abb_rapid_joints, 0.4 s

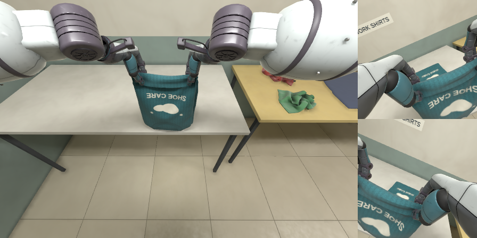R joints 118 47 -89 127 53 -75 89, 662 -44 1153, 14 20 -97, 99 -1 14, 4, tips 22 44 153, 30 69 154, 6 68 154. L joints 129 60 -102 129 57 -63 82, 663 149 1156, 14 -21 -97, -99 0 -15, 7, tips 22 -42 153, 30 -70 153, 6 -70 153. Torso joints 487. Base. Head 0 49. Camera 190 0 1449, 66 0 -75, 0 -100 0
T_ROB_R: MoveAbsJ [118.0,47.1,-89.1,127.1,52.9,-75.3,89.2], vmax, fine, tool0;
T_ROB_R: g_MoveTo 4.0;
T_ROB_R: Set_thumb [22.5,44.1,152.8];
T_ROB_R: Set_index [29.9,68.6,154.2];
T_ROB_R: Set_middle [6.3,68.4,153.9];
T_ROB_L: MoveAbsJ [129.4,60.2,-102.0,128.8,56.8,-62.6,82.0], vmax, fine, tool0;
T_ROB_L: g_MoveTo 7.2;
T_ROB_L: Set_thumb [21.5,-42.4,152.8];
T_ROB_L: Set_index [29.9,-69.8,153.4];
T_ROB_L: Set_middle [5.9,-70.3,153.5];
Set_torso [487.4];
Set_base [0.0,0.0,0.0];
Set_head [0.0,48.8];

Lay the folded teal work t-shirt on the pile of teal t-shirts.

T_ROB_R: MoveAbsJ [116.6,47.0,-89.4,125.7,53.3,-74.3,88.3], vmax, fine, tool0;
T_ROB_R: g_MoveTo 0.0;
T_ROB_R: Set_thumb [23.6,60.8,147.2];
T_ROB_R: Set_index [29.8,58.5,150.3];
T_ROB_R: Set_middle [6.5,63.9,152.1];
T_ROB_L: MoveAbsJ [127.6,59.8,-102.3,127.5,57.1,-61.6,81.1], vmax, fine, tool0;
T_ROB_L: g_MoveTo 0.0;
T_ROB_L: Set_thumb [22.7,-59.0,147.7];
T_ROB_L: Set_index [29.3,-61.3,150.8];
T_ROB_L: Set_middle [6.0,-66.6,151.9];
Set_head [-0.1,48.8];
